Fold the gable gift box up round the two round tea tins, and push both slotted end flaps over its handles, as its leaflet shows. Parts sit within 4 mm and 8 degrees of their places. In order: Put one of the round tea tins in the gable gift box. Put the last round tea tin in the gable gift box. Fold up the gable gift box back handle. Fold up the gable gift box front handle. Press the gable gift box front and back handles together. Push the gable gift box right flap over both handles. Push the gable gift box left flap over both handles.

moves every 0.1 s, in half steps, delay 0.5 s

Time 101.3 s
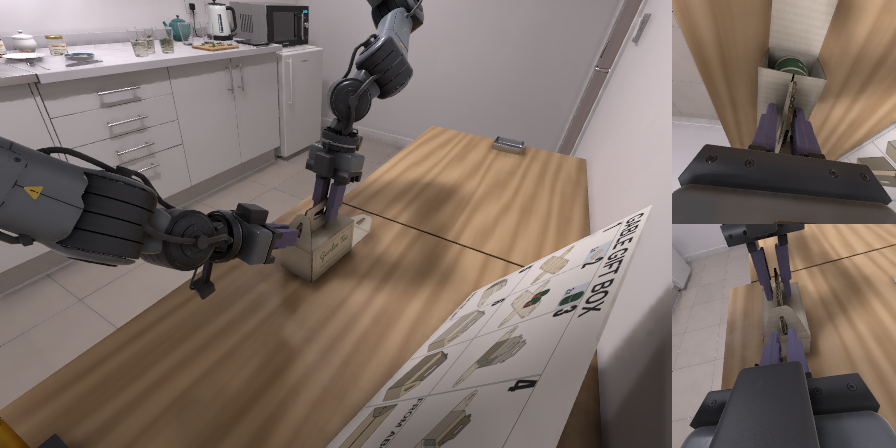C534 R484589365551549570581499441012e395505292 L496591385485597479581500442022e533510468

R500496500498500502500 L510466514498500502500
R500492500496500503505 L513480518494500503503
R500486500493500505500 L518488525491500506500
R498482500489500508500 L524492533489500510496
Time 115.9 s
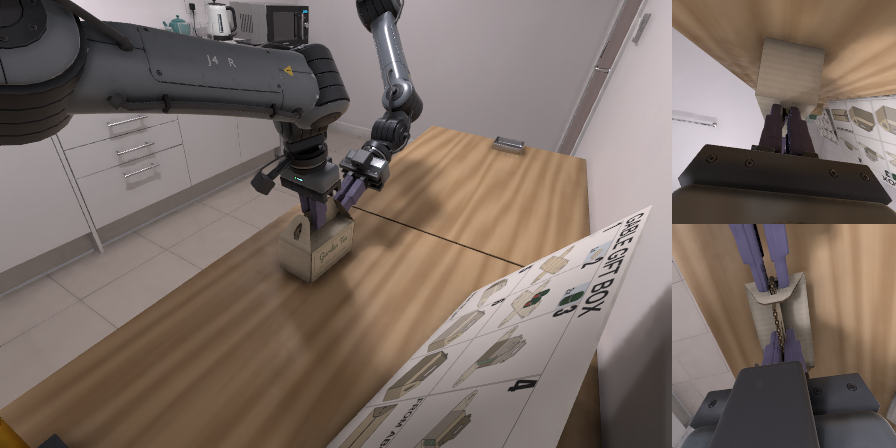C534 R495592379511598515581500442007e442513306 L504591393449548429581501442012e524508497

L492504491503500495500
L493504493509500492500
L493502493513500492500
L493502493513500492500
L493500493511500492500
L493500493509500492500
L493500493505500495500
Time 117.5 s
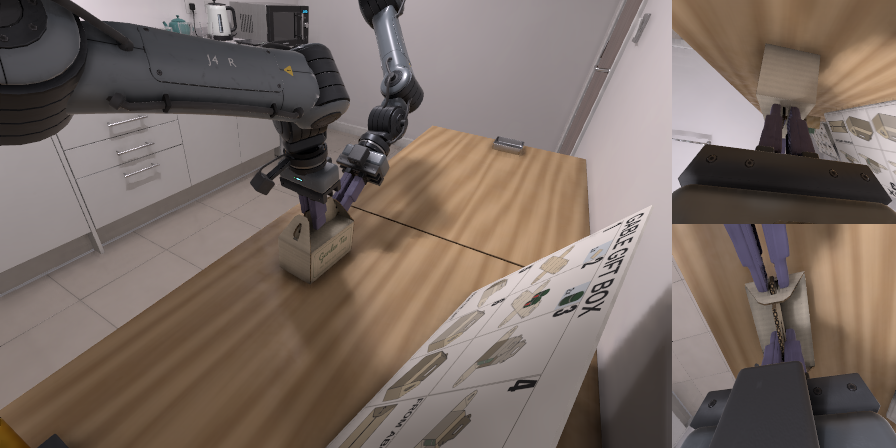C534 R495592379511598515581500442007e443513306 L504590393454562436581500442012e526505499

R500500500500500500524 L518476523500500500505
L515480520
L511484516
L506490511
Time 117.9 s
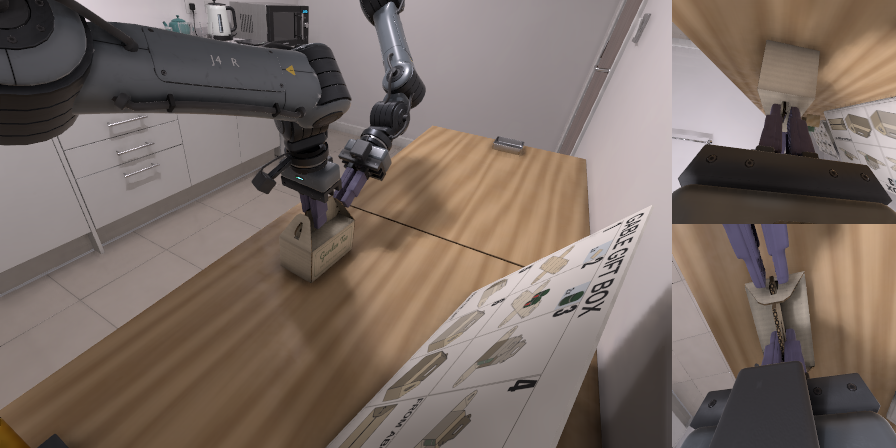C534 R495592380511598515581500442007e443513307 L505588396454562436581500442021e527502502

L505496507
L502498502
R500500500 L502498500500500500504
hold
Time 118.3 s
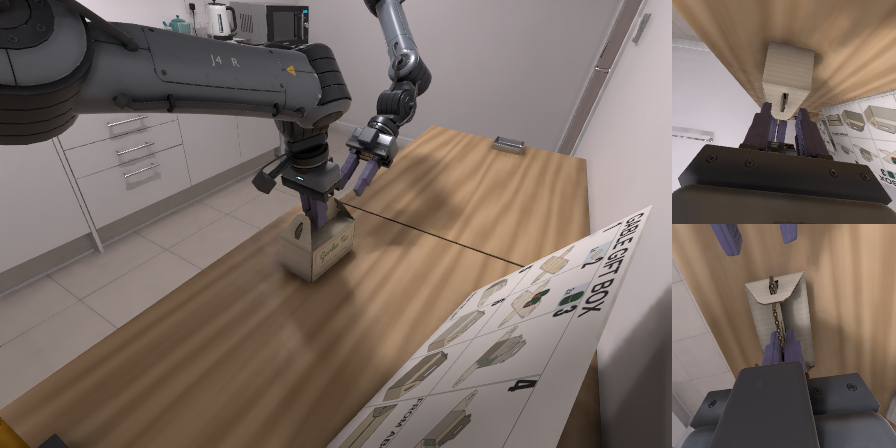C534 R495592380511598515581500442007e443513307 L509583401454562436581500442033e527498506

L500500500
hold
L500502498500500500497
hold
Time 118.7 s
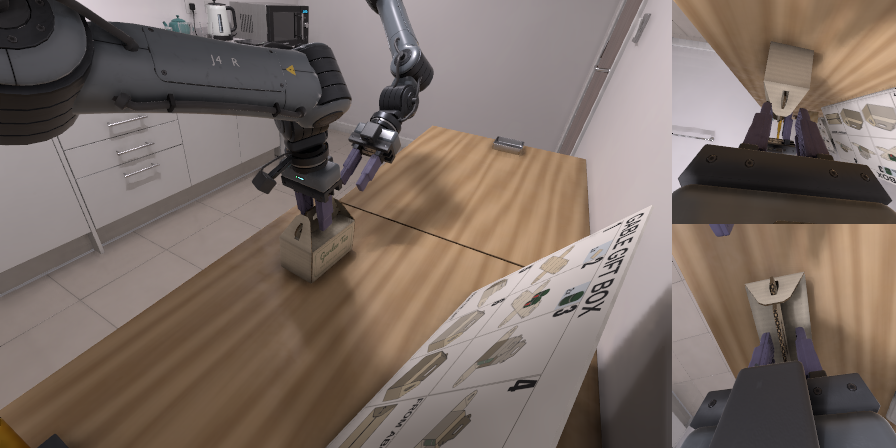C534 R495592380511598515581500442031e443513307 L510582402454562436581500442033e527497507

L500500500
L500500502500500500507
hold
L500500500
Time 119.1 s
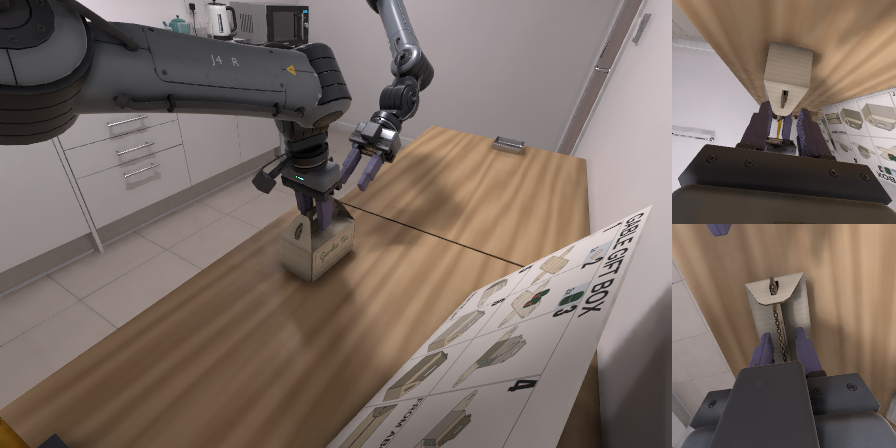C534 R495592380511598515581500442031e443513307 L510582402454562436581500442037e527497507

R500500500500500500505
R500494500 L500496502
R500486500 L501492506502500500508
R499472496 L504486512504500497500
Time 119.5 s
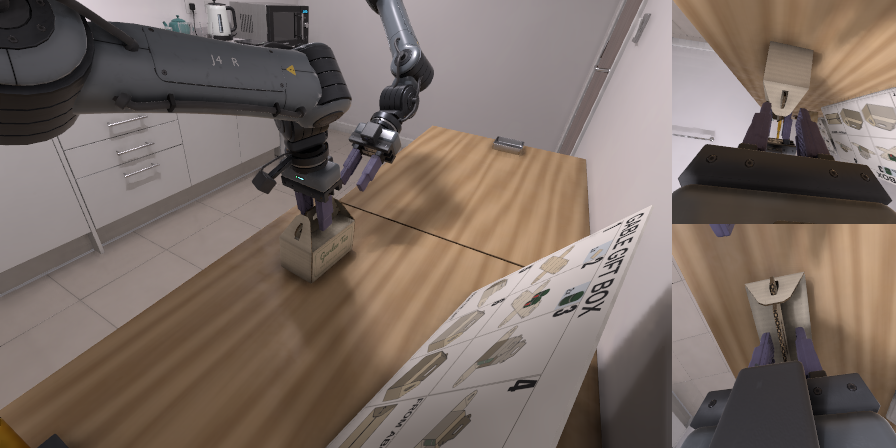C534 R495592380511598515581500442031e443513307 L510582402454562436581500442034e527497507

R497460494500500500507 L505478515505500495508
R492450491e515478481 L505472519507500495500
R490444489500500500510e525460469 L506466521509500494509
R487442484504500497500e521446458 L506462523509500492500
R483442483507500495511e500450451 L505462528509500492509
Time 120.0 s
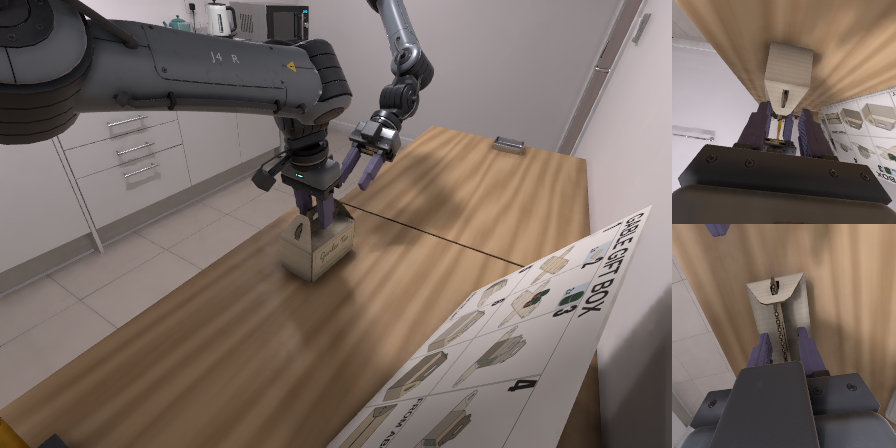C534 R495590380511598515581500442036e443513306 L510581403455563436581500442042e528496508

R478446477509500494500 L503464528509500494500
R475448472511500494510 L505462528511500494509
R472450466511500494500 L506462525511502494500
R468452463511500492510 L506464523509502494509
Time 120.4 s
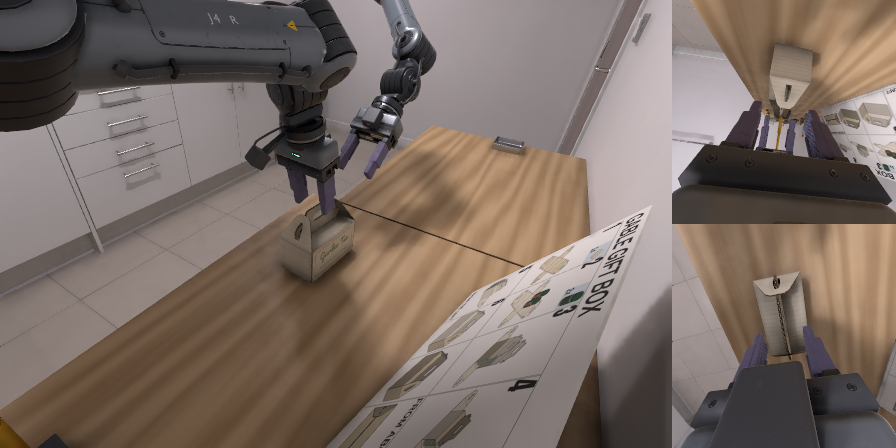C534 R494578378512598515581499442053e447505299 L511574407458568440582500442059e528489513

R463454461511500492500 L508464523509500492500
R461458460509498492507 L506464525509500492506
R466466463507500495500 L506470521507500495500
R471476470508500497500 L505476517506500497500
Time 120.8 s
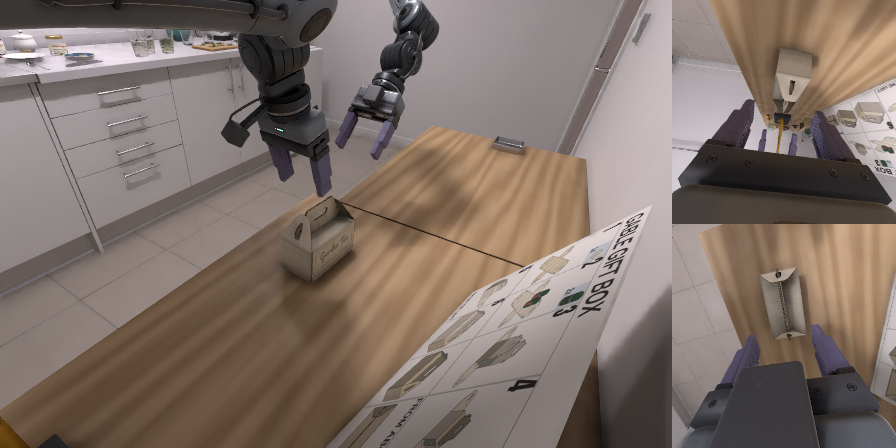C534 R489566372517596522581500441075e438497289 L512565413462575446582500442078e529481518

R480486479506500497500 L502484512504500497500
R488492486504500497500 L501490506
R495496493 L500496502502500500500
hold
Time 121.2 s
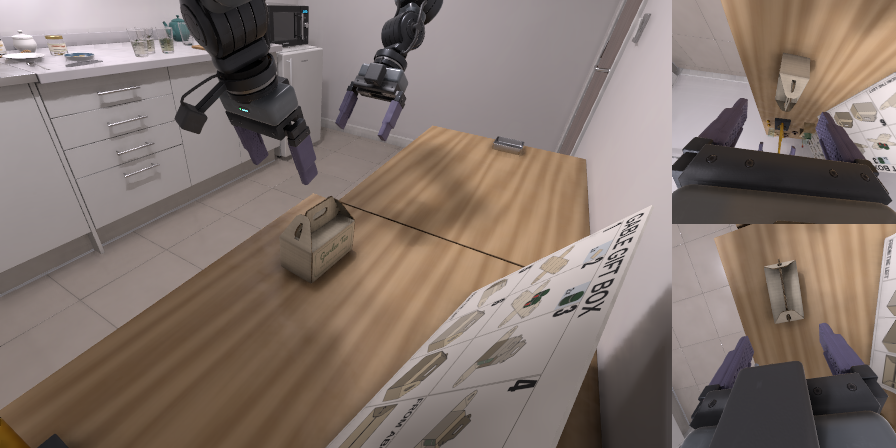C534 R481556363522593529581499442092e420489279 L513557418466580451581499442093e528475521

hold
hold
hold
hold
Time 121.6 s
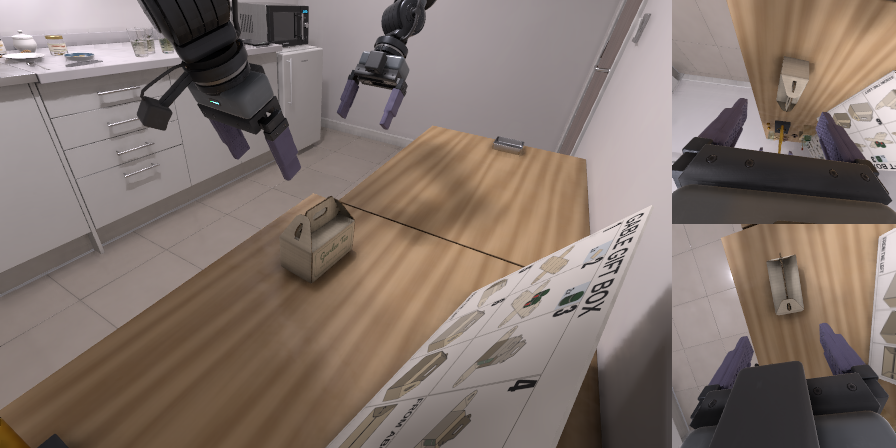C534 R477553359524592532581500441092e412485277 L514554421467582453582500442093e528473522

hold
hold
hold
hold
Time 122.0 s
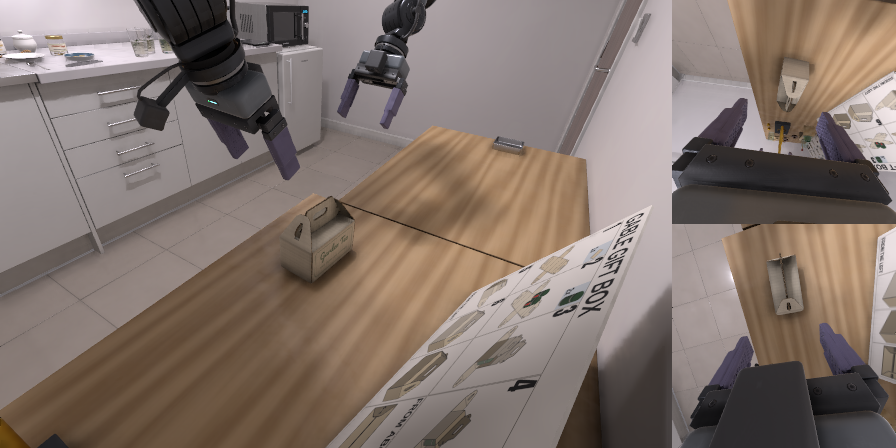C534 R477553359524592532581500441092e412485277 L514554421467582453582500442093e528473522

hold
hold
hold
hold
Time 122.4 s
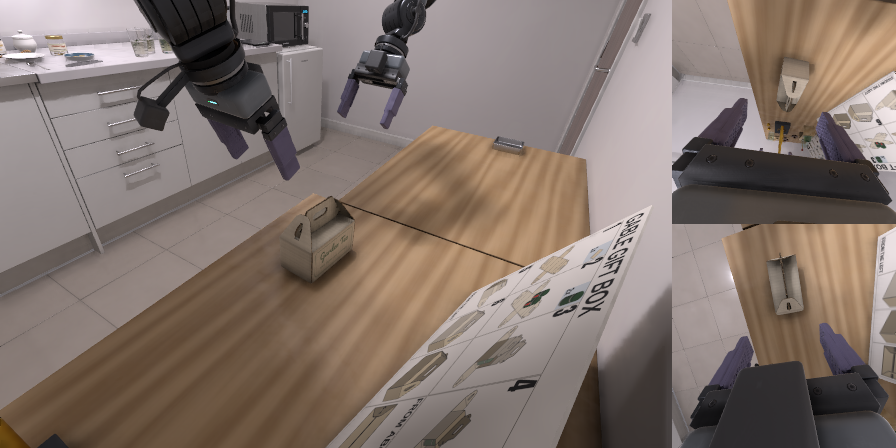C534 R477553359524592532581500441092e412485277 L514554421467582453582500442093e528473522

hold
hold
hold
hold
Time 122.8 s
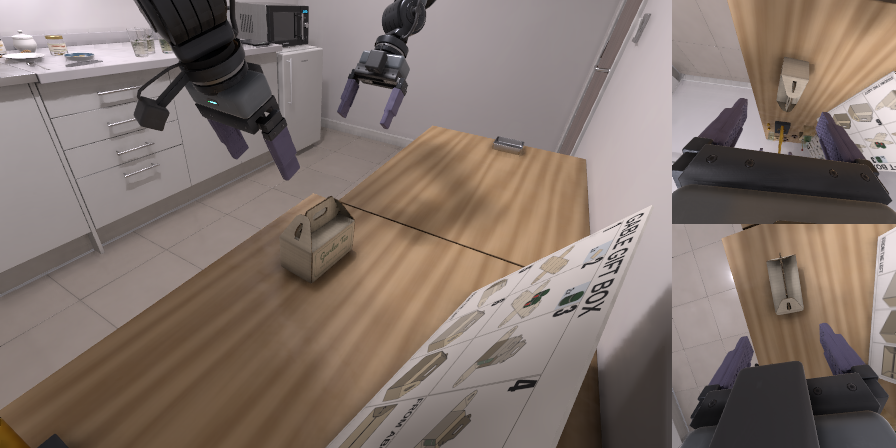C534 R477553359524592532581500441092e412485277 L514554421467582453582500442093e528473522

done
